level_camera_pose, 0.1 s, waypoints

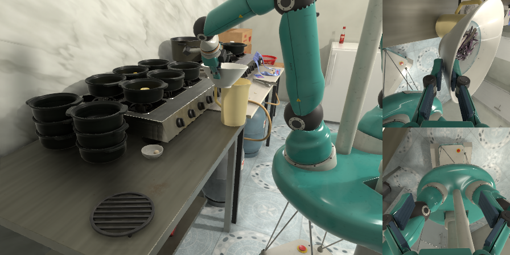R 380 103 1046, 0 100 0, 94 0 35, 96. L 99 260 1055, 25 74 62, 33 -67 67, 12. Camera 566, 0 42 91, 100 0 0
R595526512500600500594500535096 L525565514525574562533433567012

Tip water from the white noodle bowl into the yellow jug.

R595526511 L527564519525574562533433566000
